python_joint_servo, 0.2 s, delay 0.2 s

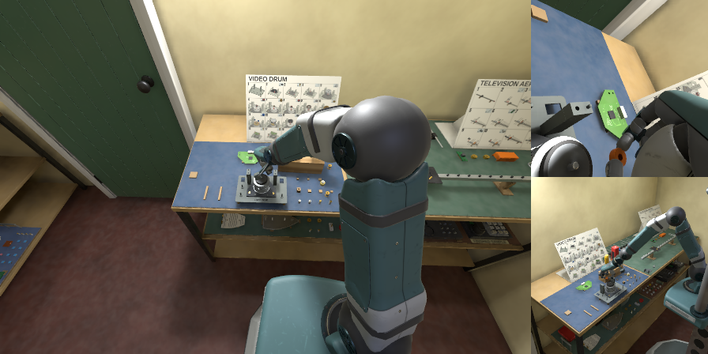R joints -30 25 117 -2 -13, 525 281 97, 11 -9 -99, 76 65 3, 5, tips 18 32 106, 18 61 107, 6 45 64. Torso joints 571. Base. Head 10 53. Camera 13 186 729, 59 11 -80, 18 -98 0
arm.servo_j([-0.529, 0.439, 2.047, -0.030, -0.226])
arm.gripper.move(0.005)
arm.move_thumb(0.018, 0.032, 0.106)
arm.move_index(0.018, 0.061, 0.107)
arm.move_middle(0.006, 0.045, 0.064)
torso.move(0.571)
base.move(0.000, 0.000, 0.000)
head.move(0.177, 0.923)

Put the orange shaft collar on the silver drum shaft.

arm.servo_j([-0.564, 0.365, 2.159, -0.060, -0.222])
arm.gripper.move(0.000)
arm.move_thumb(0.018, 0.037, 0.104)
arm.move_index(0.019, 0.055, 0.105)
arm.move_middle(0.006, 0.045, 0.063)
head.move(0.174, 0.923)
